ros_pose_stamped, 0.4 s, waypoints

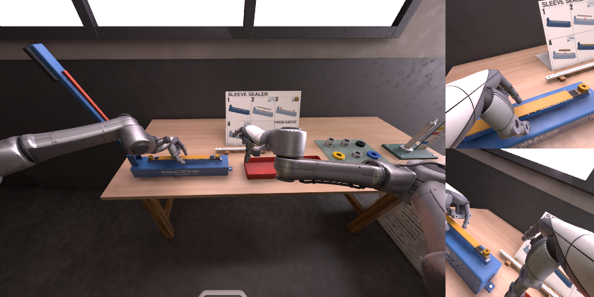R 605 -69 167, 29 31 -91, 87 31 39, 74, tips 9 -10 133, 17 112 134, 6 47 80, -11 43 72. L 630 175 89, 1 -44 -90, -100 -3 0, 24, tips 14 -23 134, 17 -79 136, 7 -47 80, -11 -43 71. Base. Head 0 40. Camera 141 0 553, 76 0 -65, 0 -100 0
right_pose: {position: {x: 0.6051, y: -0.0685, z: 0.1672}, orientation: {x: 0.545, y: 0.810, z: 0.214, w: 0.037}}
right_gripper: {position: 0.0735}
right_thumb: {thumb_x: 0.0087, thumb_y: -0.0101, thumb_z: 0.1330}
right_index: {index_x: 0.0168, index_y: 0.1124, index_z: 0.1338}
right_middle: {middle_x: 0.0065, middle_y: 0.0469, middle_z: 0.0804}
right_ring: {ring_x: -0.0107, ring_y: 0.0432, ring_z: 0.0716}
left_pose: {position: {x: 0.6299, y: 0.1748, z: 0.0885}, orientation: {x: 0.699, y: -0.678, z: 0.163, w: 0.158}}
left_gripper: {position: 0.0242}
left_thumb: {thumb_x: 0.0140, thumb_y: -0.0226, thumb_z: 0.1341}
left_index: {index_x: 0.0166, index_y: -0.0789, index_z: 0.1355}
left_middle: {middle_x: 0.0066, middle_y: -0.0471, middle_z: 0.0801}
left_ring: {ring_x: -0.0111, ring_y: -0.0435, ring_z: 0.0713}
base: {forward: 0.0000, left: 0.0000, turn_left: 0.000}
head: {pan: -0.001, tilt: 0.698}

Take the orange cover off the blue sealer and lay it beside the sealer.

right_gripper: {position: 0.0734}
right_thumb: {thumb_x: 0.0088, thumb_y: -0.0099, thumb_z: 0.1331}
right_index: {index_x: 0.0168, index_y: 0.1123, index_z: 0.1339}
right_middle: {middle_x: 0.0065, middle_y: 0.0466, middle_z: 0.0804}
right_ring: {ring_x: -0.0104, ring_y: 0.0432, ring_z: 0.0722}
left_pose: {position: {x: 0.6301, y: 0.1759, z: 0.0864}, orientation: {x: 0.699, y: -0.678, z: 0.163, w: 0.158}}
left_gripper: {position: 0.0146}
left_thumb: {thumb_x: 0.0154, thumb_y: -0.0293, thumb_z: 0.1341}
left_index: {index_x: 0.0166, index_y: -0.0706, index_z: 0.1356}
left_middle: {middle_x: 0.0066, middle_y: -0.0473, middle_z: 0.0795}
left_ring: {ring_x: -0.0111, ring_y: -0.0436, ring_z: 0.0713}
base: {forward: 0.0001, left: -0.0002, turn_left: 0.000}
